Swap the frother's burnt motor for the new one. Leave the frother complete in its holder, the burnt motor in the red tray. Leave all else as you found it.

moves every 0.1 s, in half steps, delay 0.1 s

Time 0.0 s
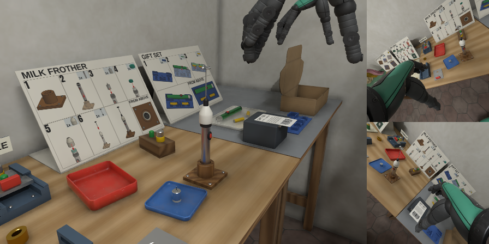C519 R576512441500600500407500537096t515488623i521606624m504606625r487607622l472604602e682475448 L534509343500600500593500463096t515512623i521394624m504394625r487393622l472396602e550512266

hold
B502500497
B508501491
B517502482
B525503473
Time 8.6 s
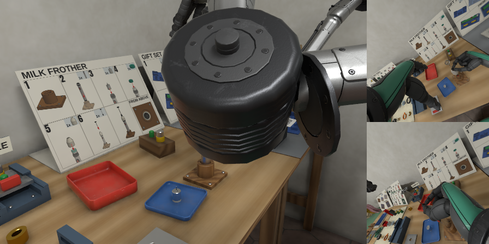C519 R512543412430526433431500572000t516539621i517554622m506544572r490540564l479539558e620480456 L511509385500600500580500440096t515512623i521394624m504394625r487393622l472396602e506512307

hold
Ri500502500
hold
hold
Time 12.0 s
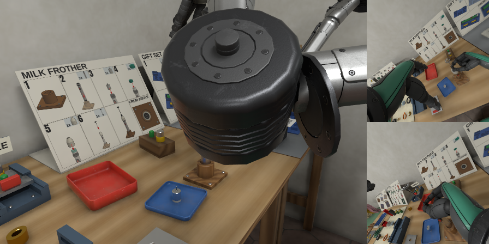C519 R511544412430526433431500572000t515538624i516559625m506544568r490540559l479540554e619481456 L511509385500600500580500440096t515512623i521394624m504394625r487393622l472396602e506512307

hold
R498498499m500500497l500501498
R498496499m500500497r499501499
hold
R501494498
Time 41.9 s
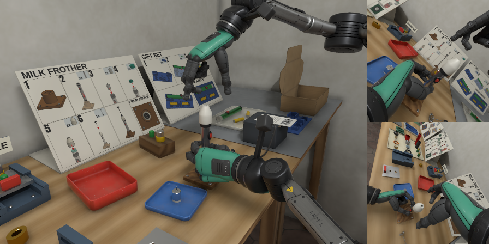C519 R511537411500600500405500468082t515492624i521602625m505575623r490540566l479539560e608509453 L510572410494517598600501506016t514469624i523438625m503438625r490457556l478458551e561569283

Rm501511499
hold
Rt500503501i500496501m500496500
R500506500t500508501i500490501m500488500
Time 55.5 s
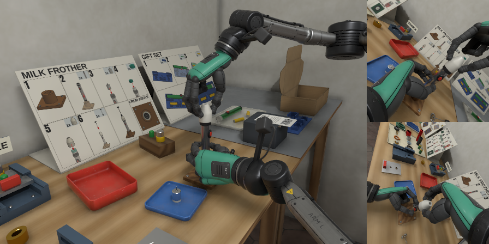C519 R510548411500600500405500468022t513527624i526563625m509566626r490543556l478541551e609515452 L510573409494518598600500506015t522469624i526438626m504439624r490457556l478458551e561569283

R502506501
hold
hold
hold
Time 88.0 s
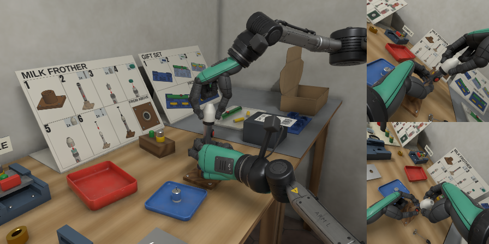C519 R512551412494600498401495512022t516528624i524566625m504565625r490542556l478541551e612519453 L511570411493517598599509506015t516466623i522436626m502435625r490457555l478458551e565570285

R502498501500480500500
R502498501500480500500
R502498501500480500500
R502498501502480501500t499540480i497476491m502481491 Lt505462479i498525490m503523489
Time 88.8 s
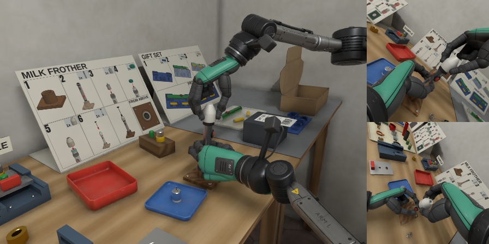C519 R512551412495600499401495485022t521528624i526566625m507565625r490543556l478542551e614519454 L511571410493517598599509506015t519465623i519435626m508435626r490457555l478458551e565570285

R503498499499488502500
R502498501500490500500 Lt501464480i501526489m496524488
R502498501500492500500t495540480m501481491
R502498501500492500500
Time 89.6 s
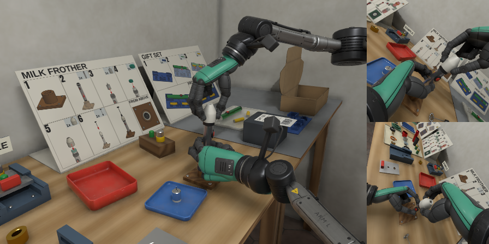C519 R512551411495600498404494471022t518528624i527566625m507565626r490543556l478542551e614519454 L512571411492517598599508506014t519465623i527436626m507435625r490457555l478458551e565570285

R500498500502478501500i494478491m499480491
R501498503502480501500t503539481m499478490
R501496503502480501500t509538482i495481492e496492500
Rt513538483
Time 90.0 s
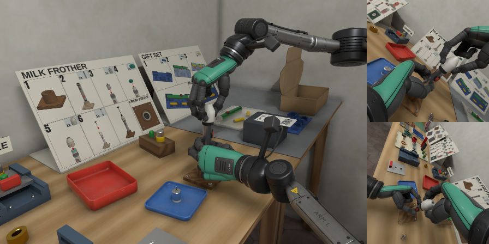C519 R512551411495600498409494458020t505529622i525562624m509568626r490543556l478542551e613519453 L511571411493517598599508506014t518464623i526436626m506435625r490457555l478458551e565571285

hold
Rt514539482m495478490
hold
Rt515540481
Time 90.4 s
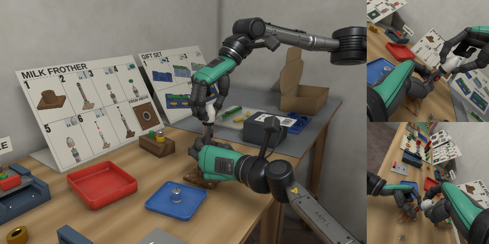C519 R512551411494600498412494453021t506529623i525562624m510567626r490543556l478542551e613518453 L512571411493517598599508506014t518464623i526436626m506435625r490457555l478458551e565570285

Rm498477489
R501496503500500500500 Lt503464480i494525489m499524488
hold
hold
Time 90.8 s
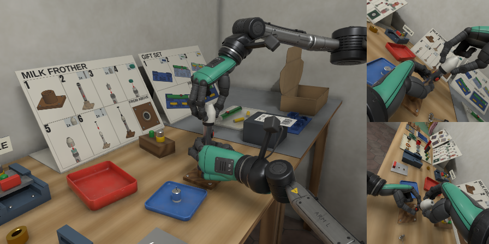C519 R512551411495600498412494453022t513528624i524564625m506566625r490543556l478542551e613518453 L512571411493517598599508506014t519464623i527436626m507435625r490457555l478458551e565570285

R499498502501498498500 L510500499501500498500t502464480m494525488
R497498501502496497500 L507500499500500496500
R496500500502496497500 L504500500
R496500500502494497500t507542479i496478491m500480490 L504502497500502496500m502523488
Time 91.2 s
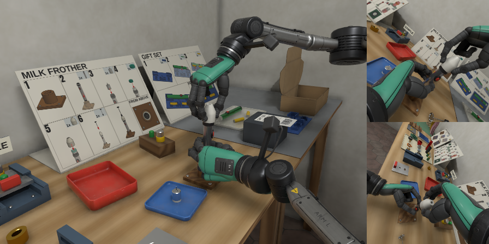C519 R512551411496600498413496451022t515527624i524565625m506565625r490543556l478542551e612518453 L511572411493518598600507506014t520465623i528437626m503435626r490457555l478458551e565570285

R496500500502494497500 L502500497501502494500
R496500500502494497500 L501498498501500494500
R496500500m498481491 L501496498502500497500m495525488
R497500498501498498500 L501496498501500498500
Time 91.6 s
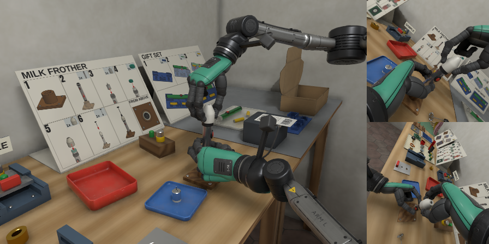C519 R511551411498600499415498448023t516527624i524565625m508565625r490543556l478542551e610518452 L511572411494518598600503506014t520465623i529437626m511436625r490457555l478458551e563570285

R498500499501498498500 L500496496501500498500
L500500496t505464480i492524490m502523489
R499500502501498498500 L500500496501500498500
R499500502
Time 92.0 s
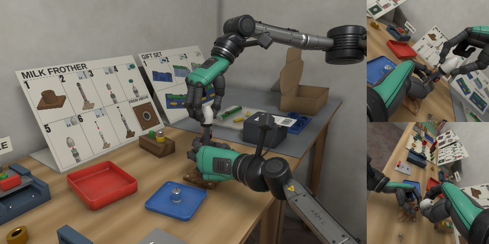C519 R510551411500600500416500446022t516528624i524565625m506565625r490543556l478542551e608517451 L511572411494517598600502506013t518465623i529438625m504436626r490457555l478458551e563570285

L502494497501500498500t504463479m493523487
hold
hold
Lt505463479i488523489
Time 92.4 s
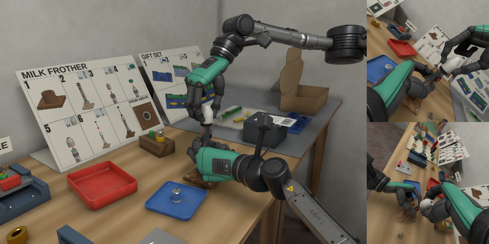C519 R510551411500600500416500445022t516528624i524565625m506565625r490543556l478542551e608517451 L510572411495518598600500506012t521465623i532439625m511437625r490457555l478458551e562570285

Rt505541480
hold
hold
R500500500500488500500
R500500500500478500500
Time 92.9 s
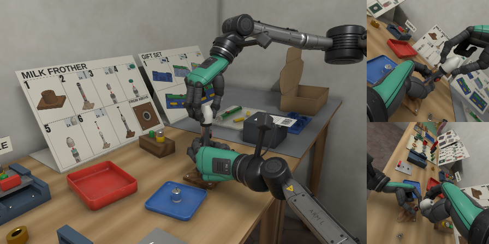C519 R510551411500600500416500445022t516528624i524565625m506565625r490543556l478542551e608517451 L510572411495518598600501505012t520465623i529438625m510437625r490457555l478458551e562570285

R500500500502472501500 Lt507463479i491524489
R502500501502470501500
R502500501500470500500
R502500501500470500500t502540481 Li501522491
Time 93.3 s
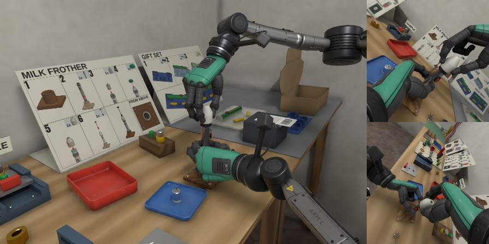C519 R510551411500600500427500431022t518528624i524566625m506565625r490543556l478542551e605517449 L510572411494517598600501506012t520465623i519439625m509437625r490457555l478458551e562570285

R503500502500470500500
R503500502500470500500
R502500501500470500500
R502500501502470501500t501540481
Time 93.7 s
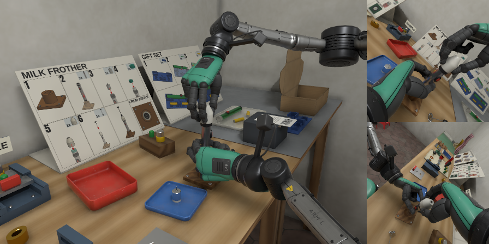C519 R510551411500600500443500418022t518528624i524566625m506565625r490543556l478542551e602518447 L510572411494518598600501506011t522465623i526440625m511438624r490457555l478458551e563570285

R502500501502470501500
R502500501500470500500
R502500501501470498500 Lm494523488
R502500501501470498500
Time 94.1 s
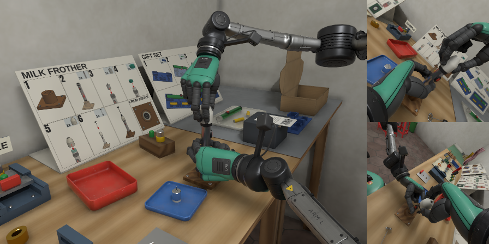C519 R510551411500600500461500408022t517528624i524566625m506565625r490543556l478542551e598517444 L510572411494518598600501506011t522465623i527440625m511438624r490457555l478458551e563570285

R503500502500468500500t501540481
R503498504500470500500
R501498503502470501500
R502500501502470501500
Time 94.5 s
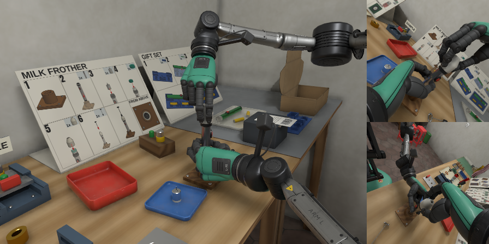C519 R510551411500600500482500402022t515529624i524566625m506566625r490543556l478542551e593515439 L510572411494518598600501506011t522465623i527440625m510437625r490457555l478458551e563570285

R502500501500470500500
R502500501501472498500
R502500501503482499500m500478490
R502500501502492501500
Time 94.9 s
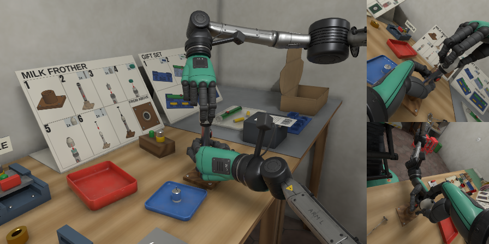C519 R510551411500600500502500400022t514529623i524566625m506567626r490543556l478542551e588513434 L510572411494518598600501506010t522464623i527440625m510438625r490457555l478458551e563570285

hold
Rm497479490
hold
hold
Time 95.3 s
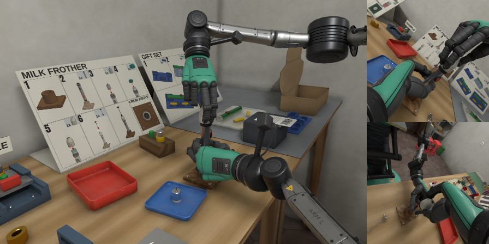C519 R510551411500600500506500400022t512529623i524566625m510568626r490543556l478542551e587512433 L510572411494518598600501506010t522464623i527440625m510437625r490457555l478458551e563570285

Rt509538482m496477490 L501498498500500500500
hold
Rm498476489 Lt503464480i493519492
L503498495
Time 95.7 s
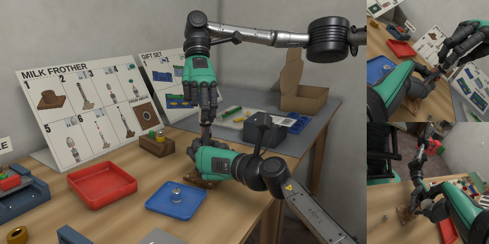C519 R510551411500600500505500400022t512529623i524566625m505568626r490543556l478542551e587512433 L510572412494518598600502506009t523464623i527441625m509439624r490457556l478458551e562570286

L501498498500500500500
hold
Rt509539481m496478489
Lt503468482i499518492
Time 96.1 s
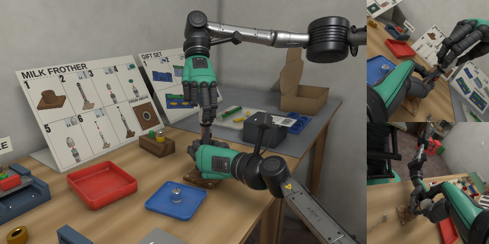C519 R510551411499600500505500400022t512529623i524565625m509567626r490543556l478542551e587512433 L510572413495518598600502505005t522461622i521442625m509440624r490457555l478458551e562570286

hold
Rm499477489 Lt501483493i500509497m497511495
L499500490t500501500i499499500m500499500
R502498501 Li499498500
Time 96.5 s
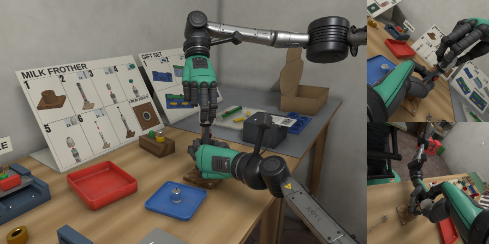C519 R510551411500600500506500400022t514529623i524566625m504567625r490543556l478542551e587512433 L510572413495518598600502505003t522460622i523443624m508441624r490457555l478458551e562570287

Lt500502500i499498500m501498500
Lt500501500i499499500m500498500
Lt500501499i499498500m500498499
Rt502533486i497480492m503483491 Lt497506500i500494500m499495499r500502504l500501503
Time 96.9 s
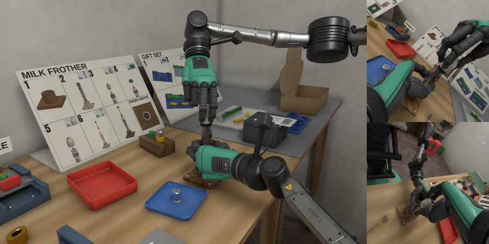C519 R510551411500600500505500400021t518529624i523566625m502564625r490543556l478542551e587512433 L510572412494518598600502505012t522465623i522439625m509437625r490457555l478458551e562570286

Rt500528489i497483494m504485493 Lt494508501i501493500m499495500
Rm503486493 Lt492509502i502495501r500502507l501502506
Rt499529489i498483494m501487494 Lt495505502m499499501r500500504l500501503
Rt499531488 Li501500500r500500504l500500503
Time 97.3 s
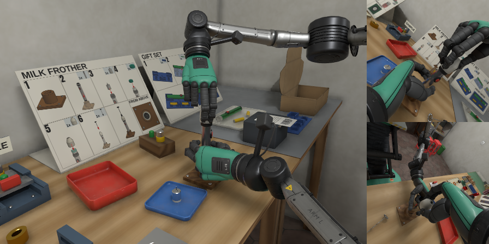C519 R510551411500600500505500400023t518527624i522566625m506565625r490543556l478542551e587512433 L510572412494518598600502506026t517473624i522432625m508432625r490459560l478460554e562570286

Lt500499500m499501500r500500502l500500502
Rt501532488i498483494m500485494 Lr500500502
Rt502533487i498482494m500484493 Lr500500502
Ll501500501
